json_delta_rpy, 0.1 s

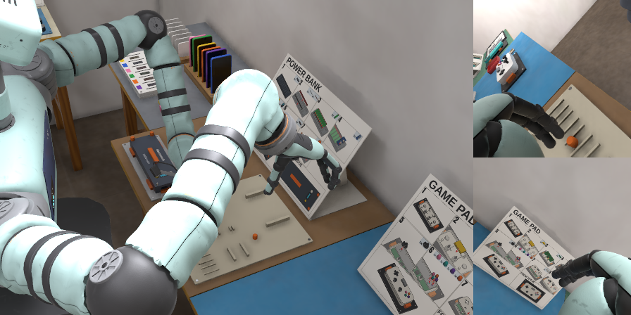R 478 -223 488, 0 0 -100, 100 0 0, 81, tips 13 -10 103, 18 89 104, 3 89 105. L 369 134 59, 0 0 -100, -21 98 0, 25, tips 13 -21 104, 20 -58 105, 6 -58 105. Base. Camera 217 -818 1064, 20 75 -63, 97 -24 2

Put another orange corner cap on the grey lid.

{"right": {"position": {"x": 0.0, "y": -0.4, "z": -0.1}}, "left": {"position": {"x": 1.7, "y": -5.9, "z": -8.7}}}
